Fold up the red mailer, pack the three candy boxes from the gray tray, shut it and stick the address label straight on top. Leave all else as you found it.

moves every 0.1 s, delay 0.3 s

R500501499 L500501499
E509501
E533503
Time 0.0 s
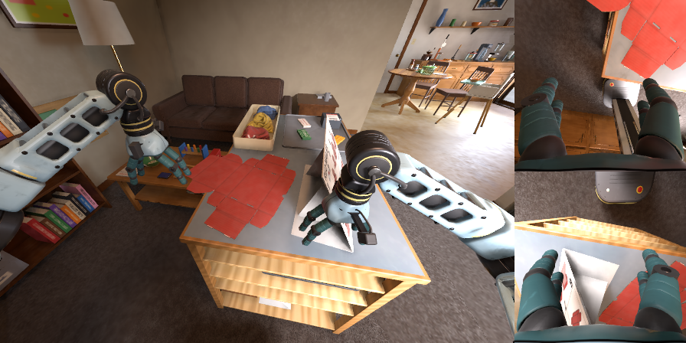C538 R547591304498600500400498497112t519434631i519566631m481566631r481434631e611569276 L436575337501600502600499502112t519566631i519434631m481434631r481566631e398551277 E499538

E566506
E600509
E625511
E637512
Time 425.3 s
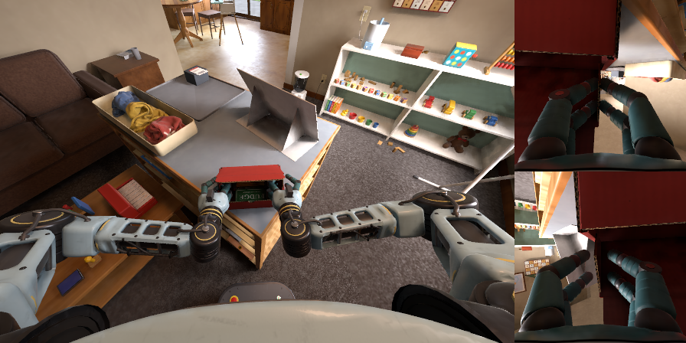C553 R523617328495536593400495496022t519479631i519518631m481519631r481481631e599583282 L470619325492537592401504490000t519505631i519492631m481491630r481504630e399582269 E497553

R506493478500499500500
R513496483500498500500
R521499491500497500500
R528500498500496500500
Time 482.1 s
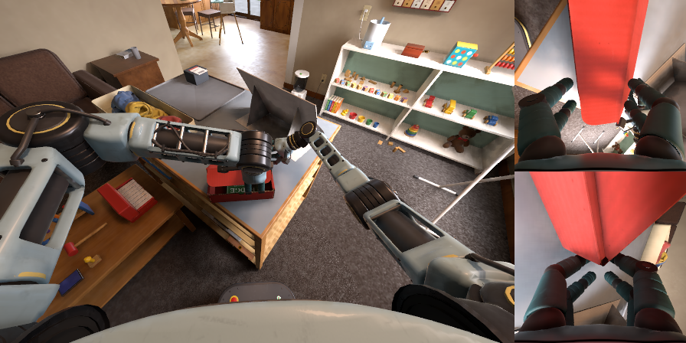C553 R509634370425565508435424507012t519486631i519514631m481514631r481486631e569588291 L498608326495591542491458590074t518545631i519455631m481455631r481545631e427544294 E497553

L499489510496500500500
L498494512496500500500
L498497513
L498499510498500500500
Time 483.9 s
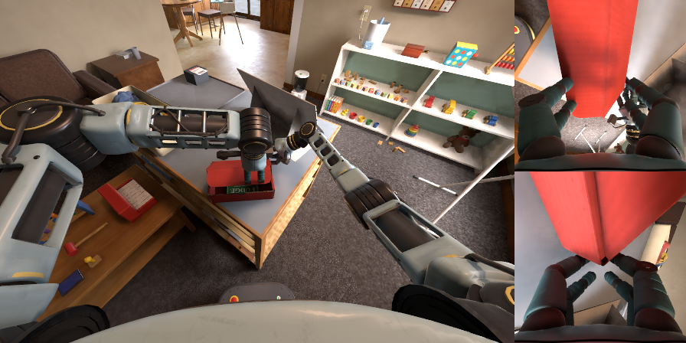C553 R509634370425566508435424507012t519485631i519514631m481514631r481486631e568588291 L498603331495593536491464593074t518545631i519455631m481455631r481545631e427542294 E497553

Rt500501499 L500512494
L500511494
L500512494
L500512495m500499500
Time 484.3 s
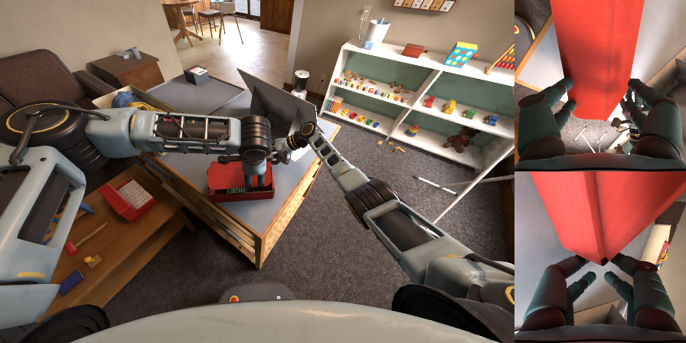C553 R509634370425566508435424507012t519485631i519514631m481514631r481486631e568588291 L498607330495593536491463593074t518545631i519455631m481455631r481545631e427543294 E497553

L499512496
Rt500500501 L499512496
L499512497
L499513498
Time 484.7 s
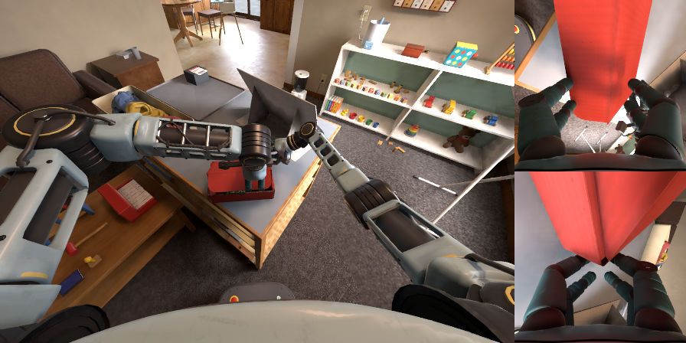C553 R509634370425565509435424507012t519486630i519514631m481514631r481486631e568588291 L498611329495593536491463593074t518545631i519455631m481455631r481545631e427545295 E497553

L500513499
L500513501m500499501
L499511503i500499501
L499509504
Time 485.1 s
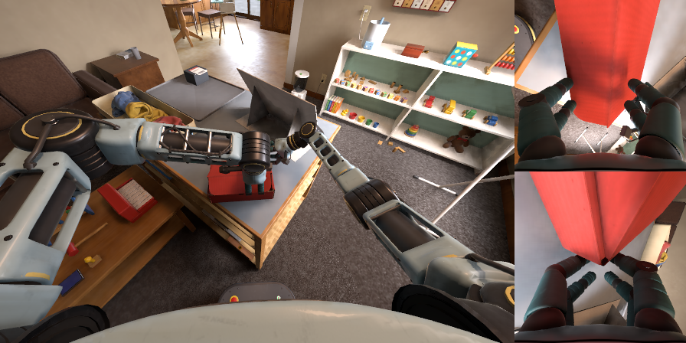C553 R509634370425565509435424507012t519486631i519514631m481514631r481486631e568588291 L498614328495593536491464593074t518545631i519455631m481455631r481545631e427547295 E497553

L499505506
L499502507
L499498507i500501500
L499496505m500502500
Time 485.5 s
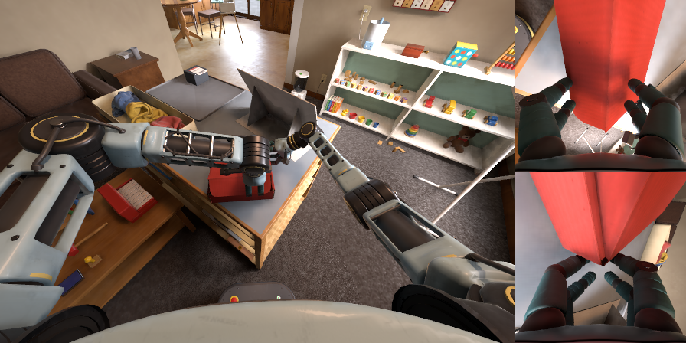C553 R509634370425566509435424507012t519486631i519514631m481514631r481486631e568588291 L498618329495593536491464593075t518545631i519454631m481454632r481545631e428549295 E497553

Rt500500499 L499496503i500502500
Li500503499m500503499
Lm500504499
hold
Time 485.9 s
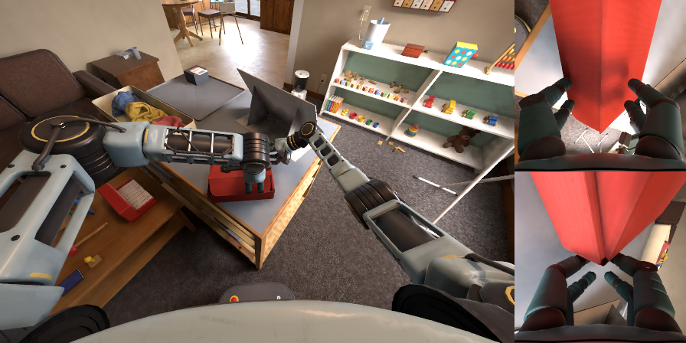C553 R509634370425565509435424507012t519486631i519514631m481514631r481486631e568588291 L498617331495593536491464593076t518545631i519453631m481453632r481545631e428549295 E497553

Li500503500m500503500
hold
L499501500
L499502502
Rt500500501 L499501503i500502501m500503501
L500499504
L500496505
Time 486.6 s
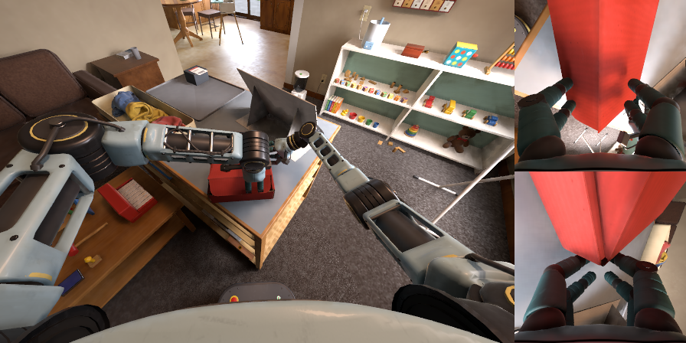C553 R509634370425565509435424507012t519486631i519514631m481514631r481486631e568588291 L498617332495593536491464593074t518545631i519455631m481454631r481545631e428548295 E497553

L500494505
L499493505m500504500
L499493505
L499495506i500503500
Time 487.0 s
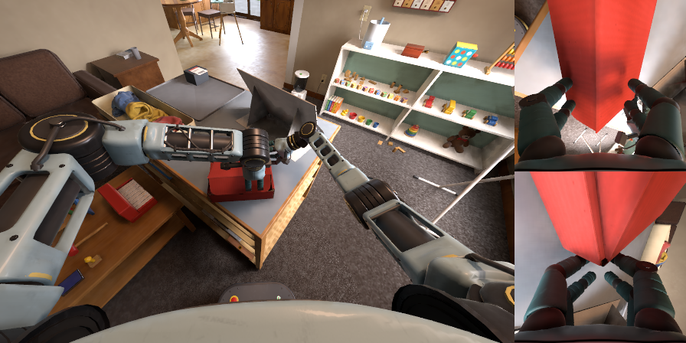C553 R509634370425566509435424507012t518486631i519514631m481514631r481486631e568588291 L498616333495593536491464593075t518545631i519454631m481454631r481545631e428548295 E497553

L499498507m500504500
L499501507m500505500e501496500
Rt500500499 L499502506i500503500
L499502504
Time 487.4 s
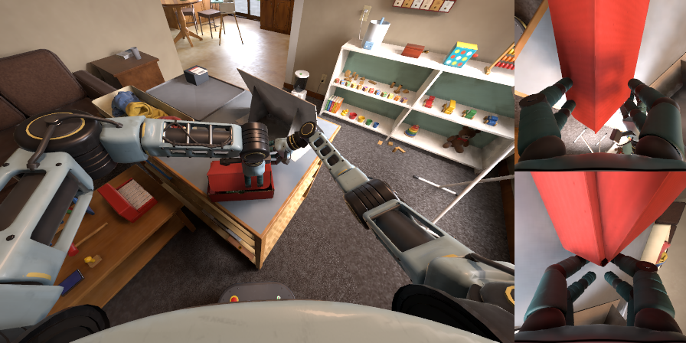C553 R509634370425566509435424507012t518486632i519514631m481514631r481486631e568588291 L497614335495593536491464593075t518545631i519454631m481454631r481545631e428547295 E497553

Li500503500
hold
hold
Rt501500500 L500502501
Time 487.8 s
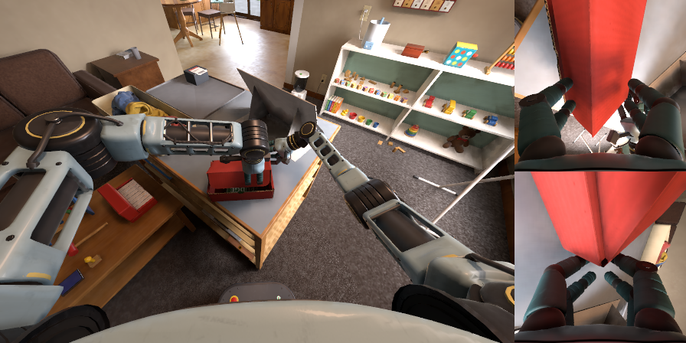C553 R509634370425566509435424507012t518486631i519514631m481514631r481486631e568588291 L497614337495593536491464593074t518545631i519455631m481455631r481545631e429547295 E497553

L501503502
L501506502500501500500m500505501
L501507502
Rt501501501 L501509500
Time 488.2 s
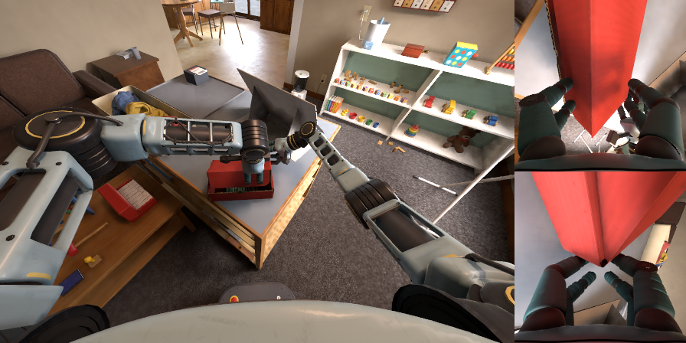C553 R509634370425565509435424507012t518485631i519514631m481514631r481486631e568588291 L497614337495593536491464593074t518545631i519455631m481455631r481545631e429547295 E497553

L501510500500500499500
L501511499499500499500
L500511499
L500510499498500500500i500502500
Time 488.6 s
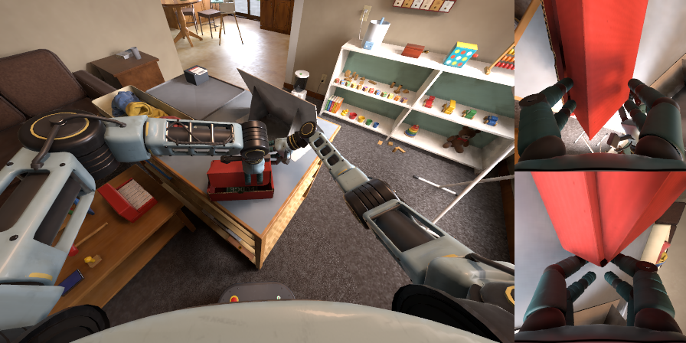C553 R509634370425566509435424507013t519485631i519514631m481514631r481486631e568588291 L497616338495593535493464593074t518545631i519456631m481455631r481545631e429547295 E497553

Rt500501499 L500510499498500500500m500504500
L500510499498500500500i500501500
L500510499498500500500
L500509499498500500500
